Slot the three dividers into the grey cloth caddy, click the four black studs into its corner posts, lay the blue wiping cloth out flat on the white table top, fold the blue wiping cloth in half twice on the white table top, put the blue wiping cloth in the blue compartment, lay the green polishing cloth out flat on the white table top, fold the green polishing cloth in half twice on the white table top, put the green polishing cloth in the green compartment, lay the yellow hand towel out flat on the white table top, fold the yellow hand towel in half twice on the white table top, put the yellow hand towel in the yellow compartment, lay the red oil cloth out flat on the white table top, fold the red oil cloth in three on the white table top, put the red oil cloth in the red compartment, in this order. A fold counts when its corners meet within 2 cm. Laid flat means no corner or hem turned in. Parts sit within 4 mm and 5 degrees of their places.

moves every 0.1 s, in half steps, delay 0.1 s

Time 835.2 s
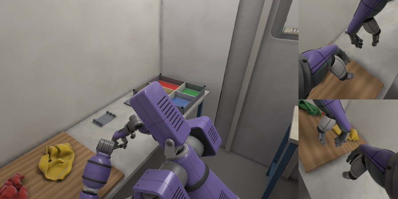C532 R451709449498600500401498514036t515521625i521572625m504572625r487573622e523706484 L435708426499600502550502414036t515479624i521428625m504428625r487427622e433699342

B500506500
B500504500
hold
hold
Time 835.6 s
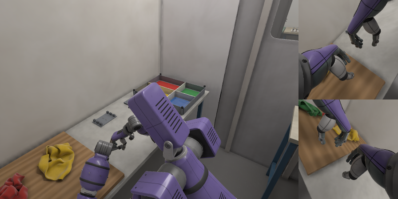C532 R449709447498600500401498514036t515521625i521572625m504572625r487573622e522706482 L434708424499600502550502414036t515479624i521428625m504428625r487427622e432699340

hold
L492498492500494500500t500501500i500499500m500499500r500499500
L481494480500486502500t500502500i500498500m500498500r500498500
L470488468502476502500
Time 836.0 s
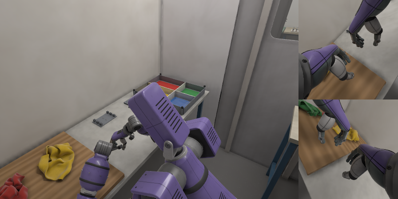C532 R449709447498600500401498514036t515521625i521572625m504572625r487573622e522706482 L433708423499600502553502415037t515479624i521427625m504427625r487427622e432699339

L462482459503470503500t500503500i500498500m500498500r500498500
L461482455503468503500t500502500r500498500
L461484453503468503500t500502500i500498500m500498500r500497500
L462484457500468502500r500498500
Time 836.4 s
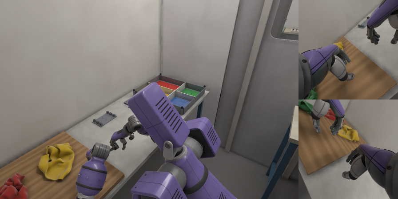C532 R449709447498600500401498514036t515521625i521572625m504572625r487573622e522706482 L425704415496600504570505429041t515482624i521425626m504425625r487424622e432697333

L462482457501468504500t500502500i500497500m500497500r500498500
L462482457501468504500t500502500e495468466
L464482457503468503500t500503500r500498500
L463484455503468503500i500498500m500498500r500498500e499468467
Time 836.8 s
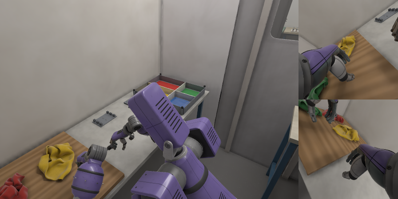C532 R449709447498600500401498514036t515521625i521572625m504572625r487573622e522706482 L416700405493600504585508448046t515484624i521422625m504422625r487422622e431693327

L463488455500468502500e498464466
L464488457500468502500
L467488460501468504500e500474480
L469490462501468504500e500468482
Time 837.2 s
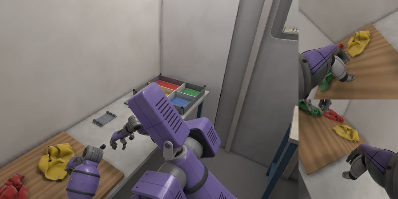C532 R449709447498600500401498514036t515521625i521572625m504572625r487573622e522706482 L408697395490599503595510471049t514485624i521421625m504420625r487420622e431687320

L469492462498466502500e498468484
L471492461498466502500e500470484
L470494459501468504500e502472483
L471494461501468504500e502476483
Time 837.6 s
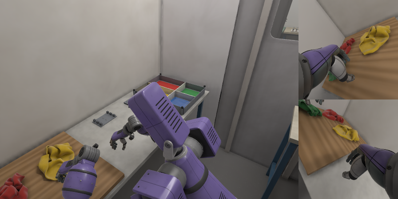C532 R449709447498600500401498514036t515521625i521572625m504572625r487573622e522705482 L402695387487599500599513495050t514485624i521421625m504420625r487420622e431680316

L473494461498470502500e500478490
L477494468498474502500
L481498478500482502500e501486494
L490498490500492502500
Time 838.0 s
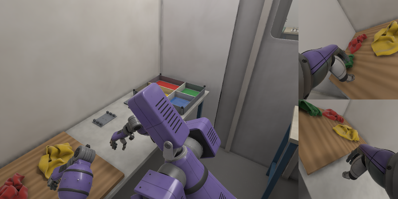C532 R449709447498600500401498514036t515521625i521572625m504572625r487573622e522706482 L396694379486599497598514516050t514485624i521421625m504420625r487420622e431676313

hold
L500500500
hold
L498500498
L487504487500498500500
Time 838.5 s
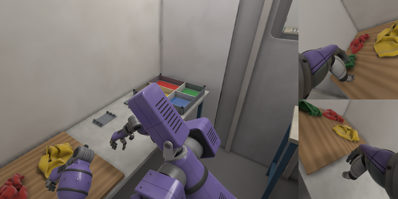C532 R449709447498600500401498514036t515521625i521572625m504572625r487573622e521706482 L395694378485599497597515518050t514485624i521421625m504420625r487420622e431674312

L475506471500496500500
L463506453500494500500
L452504441500492500500
L447506438500490500500
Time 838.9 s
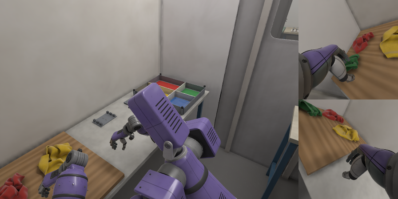C532 R449709447498600500401498514036t515521625i521572625m504572625r487573622e521706482 L388695371486599497597515521050t514485624i521421625m504420625r487420622e433674308

L449506444500492500500
L457506454500494500500
L470506466500494502500
L483502481
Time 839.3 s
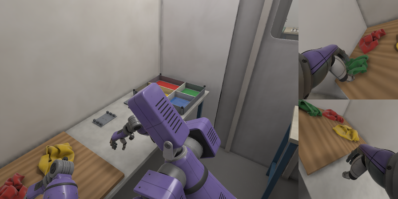C532 R449709447498600500401498514036t515521625i521572625m504572625r487573622e521706482 L378697359486599496595514527050t514485624i521421625m504420625r487420622e437674301

L494500493
hold
hold
L504506489
L506514474
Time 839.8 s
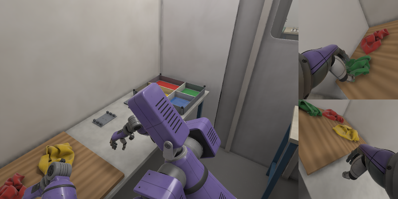C532 R449709447498600500401498514036t515521625i521572625m504572625r487573622e521706482 L377697357485599496595515528050t514485624i521421625m504420625r487420622e438674300

L509520459500498500500
L510522451500496500500
L511524446
L511524446500496500500
